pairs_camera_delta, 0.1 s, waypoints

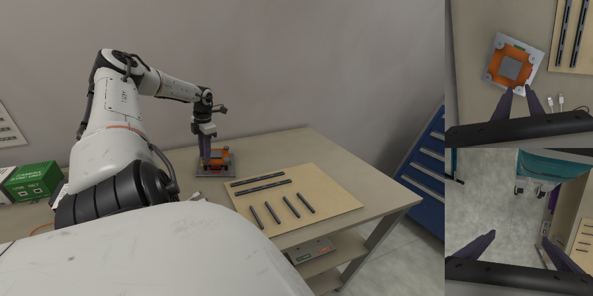R 319 203 33, 0 84 55, -34 -51 79, 128. L -73 36 791, 0 84 54, 52 46 -72, 33. Base. Head 70 33. Camera 1394, 0 -84 -54

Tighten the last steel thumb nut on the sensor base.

R: position x=+0 y=+0 z=+0 | L: position x=-2 y=+0 z=+0 rotation rx=+0.0 ry=-30.9 rz=-19.9 | base forward=+0 left=+0 turn_left=+0.0 | head pan=-0.9 tilt=+0.0
